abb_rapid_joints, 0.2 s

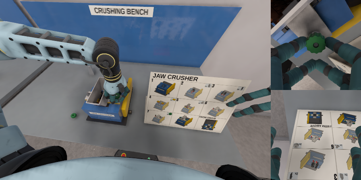R joints 90 99 -56 131 114 -115 -53, 284 -369 271, 0 0 -100, 0 100 0, 112, tips 19 -66 131, 19 66 131, -19 66 131, -19 -66 131. L joints -53 140 68 126 -66 77 37, 348 103 183, 0 0 -100, 75 -66 0, 22, tips 19 19 130, 19 -19 131, -19 -5 125, -19 5 125. Torso joints 629. Camera 128 6 541, 60 5 -80, 9 -100 0
T_ROB_R: MoveAbsJ [90.2,99.0,-56.1,130.8,113.8,-115.2,-52.9], vmax, fine, tool0;
T_ROB_R: g_MoveTo 111.7;
T_ROB_R: Set_thumb [18.6,-65.9,131.1];
T_ROB_R: Set_index [18.6,65.7,131.2];
T_ROB_R: Set_middle [-18.6,65.7,131.2];
T_ROB_R: Set_ring [-18.6,-65.7,131.2];
T_ROB_L: MoveAbsJ [-53.5,140.3,67.8,126.4,-65.9,76.6,36.8], vmax, fine, tool0;
T_ROB_L: g_MoveTo 21.9;
T_ROB_L: Set_thumb [18.6,19.3,129.7];
T_ROB_L: Set_index [18.6,-18.8,130.6];
T_ROB_L: Set_middle [-18.6,-4.8,124.7];
T_ROB_L: Set_ring [-18.6,4.8,124.7];
Set_torso [628.5];

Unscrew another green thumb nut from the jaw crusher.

T_ROB_R: MoveAbsJ [90.2,99.3,-56.2,130.9,113.7,-115.0,-53.0], vmax, fine, tool0;
T_ROB_R: Set_thumb [18.6,-65.8,131.2];
T_ROB_L: MoveAbsJ [-52.6,140.9,66.9,125.8,-65.2,75.5,47.7], vmax, fine, tool0;
T_ROB_L: g_MoveTo 7.2;
T_ROB_L: Set_thumb [18.6,-7.7,116.7];
T_ROB_L: Set_index [18.6,21.2,105.6];
T_ROB_L: Set_middle [-18.6,17.2,110.7];
T_ROB_L: Set_ring [-18.6,-17.2,110.7];
Set_torso [629.4];
